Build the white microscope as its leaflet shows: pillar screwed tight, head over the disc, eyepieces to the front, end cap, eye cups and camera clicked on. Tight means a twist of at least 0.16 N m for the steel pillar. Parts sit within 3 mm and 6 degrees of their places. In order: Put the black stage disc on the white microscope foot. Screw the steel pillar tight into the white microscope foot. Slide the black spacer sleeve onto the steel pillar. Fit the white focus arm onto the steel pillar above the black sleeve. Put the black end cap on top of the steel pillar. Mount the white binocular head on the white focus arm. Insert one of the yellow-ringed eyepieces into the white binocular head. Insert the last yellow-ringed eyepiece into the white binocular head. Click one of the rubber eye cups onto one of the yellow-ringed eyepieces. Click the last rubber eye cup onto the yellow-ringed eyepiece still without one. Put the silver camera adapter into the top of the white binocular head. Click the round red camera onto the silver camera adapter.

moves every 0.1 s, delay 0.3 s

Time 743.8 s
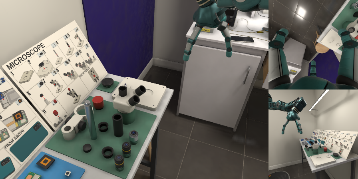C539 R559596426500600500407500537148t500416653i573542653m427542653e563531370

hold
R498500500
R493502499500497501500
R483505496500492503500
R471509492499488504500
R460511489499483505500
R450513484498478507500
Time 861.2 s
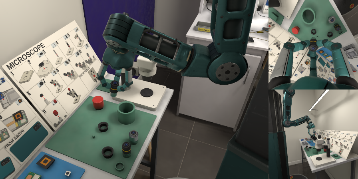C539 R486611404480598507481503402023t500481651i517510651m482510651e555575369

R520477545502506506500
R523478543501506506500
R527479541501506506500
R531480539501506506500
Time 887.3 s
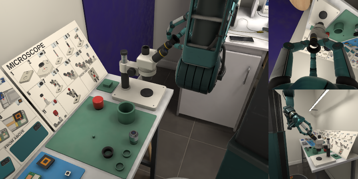C539 R538599447441576525453492412027t500480651i520511651m481511651e538575360

R497504502m526483484
R498502501m526483484
Rm525483484
Rm525483484
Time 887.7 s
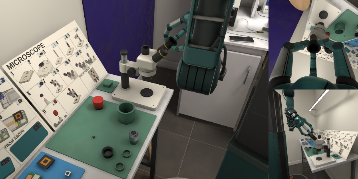C539 R536601448441576525453492412027t500480651i520511651m481511651e538575359

Rm525483484
Rt500516492i481489490m520487489
Rt500506498i493496497m507495497
Rt500499500i501500500m499500500
Rt500499500
Rt500498500i501501500m499501500
Rt500498500i501501500m499501500
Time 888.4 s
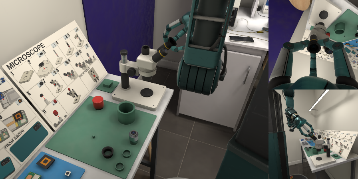C539 R536601448441576525453492412030t500478652i521512651m479512652e538575359

R501499500t500493500i505503500m495503500
R506492498t500490500i508505500m492504500
R511485496i507504501m494504501
R510482495499500496500t500495501i503502501
R506483497497500492500m498501501
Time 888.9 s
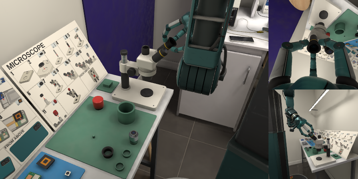C539 R536601448441576525453492412038t500473652i524514651m476514652e538575360

R498483501496499490500
R488482504495498489500t500499500
R476484507495498487500
R465486508495499486500i501500500
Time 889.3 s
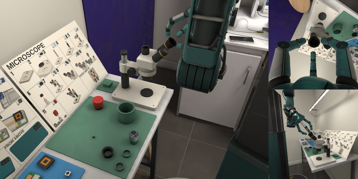C539 R540594447447581523452494413050t500466653i529517652m471517653e540575364

R457491506495499487500
R452498502495499488500
R452506494495499489500
R454513486496499490500
